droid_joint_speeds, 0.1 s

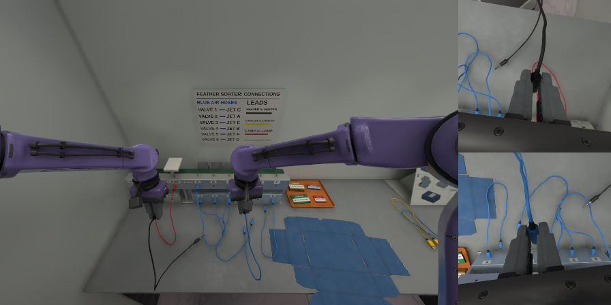R joints 143 9 41 105 -14 -69 63, 429 -50 314, -7 -1 -100, -14 99 0, 13. L joints 155 25 14 114 -11 -73 43, 413 246 306, -21 1 -98, 4 100 0, 12. Torso joints 838. Base. Head 0 38. Camera 136 0 787, 79 0 -62, 0 -100 0

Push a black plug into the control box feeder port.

[-0.08, -0.19, -0.04, 0.12, -0.25, 0.42, 0.07, 1.00, -0.12, 0.14, -0.14, 0.14, -0.42, 0.40, 0.00, 1.00, 0.008, 0.000, 0.000, 0.00, 0.00, 0.00]
